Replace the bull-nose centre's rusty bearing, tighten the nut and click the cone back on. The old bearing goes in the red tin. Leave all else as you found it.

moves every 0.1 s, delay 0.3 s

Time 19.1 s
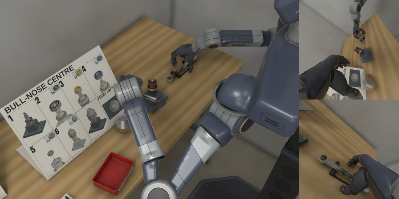C548 R537765538499600501421498561066t515506624i524586625m506588625r490540566l479539560e636725538 L484723452477596517477512403084t515503624i521404625m504404625r488403622l473404606e508710353

Rt499492500r500500501
Rt499493500
R501501500t500495500i500501500
Rt500497500
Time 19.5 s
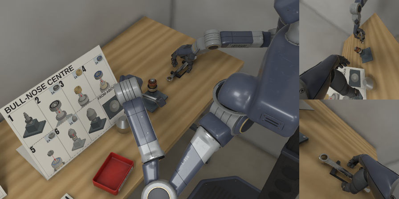C548 R537765538498600501421498561056t515513624i523583625m506585625r490540565l478540559e636725538 L484723452477596517477512403084t515503624i521404625m504404625r488403622l473404606e508710353

R501502500
hold
R501502499t500499500
Re500498502
hold
R501502499501499500500t500500501
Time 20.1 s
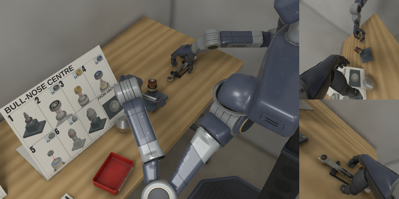C548 R537765539499600501421498561063t515507624i524585625m506585625r490540566l478539560e635725538 L484723452477596517477512403084t515503624i521404625m504404625r488403622l473404606e508710353

hold
R502501500t500504500i500496500m500496500
R502499500t500510500i500488500m500488500
R502496500i500488500m500488500
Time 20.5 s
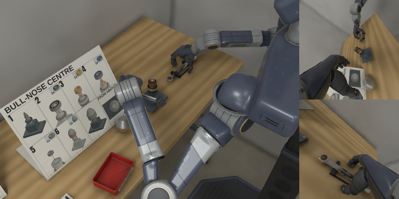C548 R537765538499600501421498561063t515507625i524585625m506585625r490540566l478539560e635724539 L484723452477596517477512403084t515503624i521404625m504404625r488403622l473404606e508710353

R501495500t500511500i500488500m500488500
Rt500510500i500495500m500495500
Rt500509500i500496500m500495500
Rt501509498i500494499m500494498r500500499l501500499 L501500499
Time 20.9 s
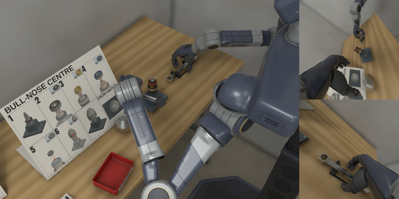C548 R537765539499600501421498561046t515515625i524575625m506576625r490540566l478539560e635724539 L484723452477596517477512403084t515503624i521404625m504404625r488403622l473404606e508710353

Rt500503500i500496500m500496500r500500501l501500500
Rt500504500i500496500m500496500r500500501
Ri500497501m500497501
Rt500504500i500495500m500496500
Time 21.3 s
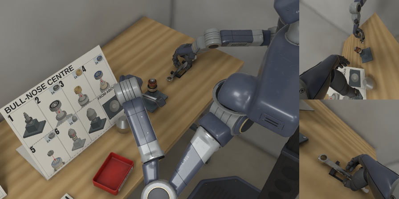C548 R537764539499600501421498561027t515526624i524568625m506568625r490540566l479539560e635724539 L484723452477596517477512403084t515503624i521404625m504404625r488403622l473404606e508710353

Rt500505500i500495500m500495500
Rt500500499i500494500m500495500r500500499
Rt500499500i500495500m500495500
Rt500508498i499497499m500498499l500500499
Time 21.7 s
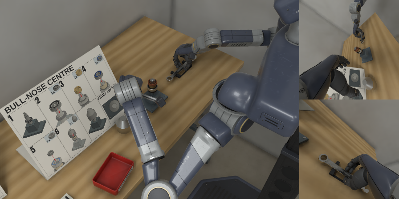C548 R537764539499600501421498561019t515529625i524563626m506563625r490540567l479539560e635724539 L484723452477596517477512403084t515503624i521404625m504404625r488403622l473404606e508711353

Rt501516496i499496497m500496497r500500497l500500497
Rt502522494i499494497m500495497
Rt502519494i499492497m500493497r500500497l501500497
Rt502517495r500500497l501501497
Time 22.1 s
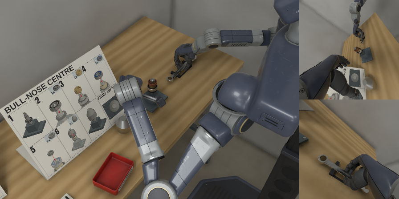C548 R537764539499600501421498561015t515529625i524559626m506559625r490540566l479539559e635724539 L484723452477596517477512403084t515503624i521404625m504404625r488403622l473404606e508711353

Rr500500497
Ri498491497m499492496r500500497l500500498
Rr500500497l500500498
hold
